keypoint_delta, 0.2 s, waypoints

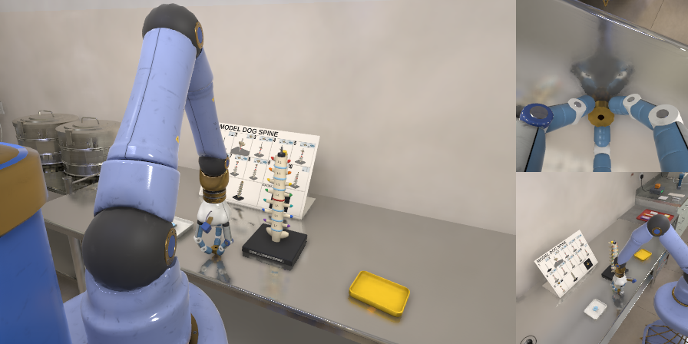R -100 501 733, 0 100 0, -81 0 58, 22, tips 0 -17 146, 14 9 146, -20 12 147. Base. Camera 525, 1 35 94, 100 -4 0

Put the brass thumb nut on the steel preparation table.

R500503499489500509513500492t499511495i490494495m515488492
